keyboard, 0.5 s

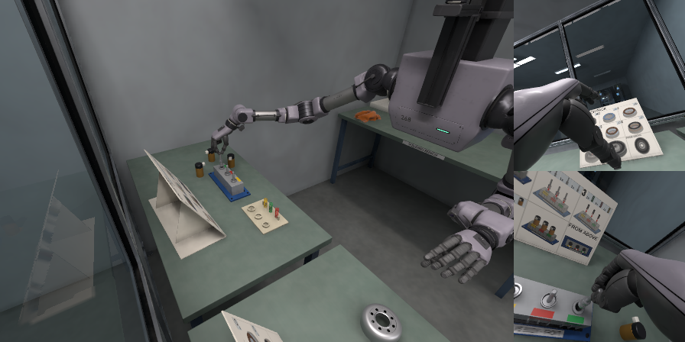R -187 624 1147, -5 100 -5, -96 -6 -28, 0, tips 15 38 124, 21 52 125, 5 54 125, -12 43 55, -28 40 51. L 406 506 389, -79 58 -21, 41 75 51, 96, tips 15 12 123, 26 -105 124, 5 -106 125, -16 -106 122, -40 -102 103. Base. Camera 786, 0 54 84, 100 0 0

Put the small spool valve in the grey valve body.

R> f13 w1 j1 x1 index 0 1 1
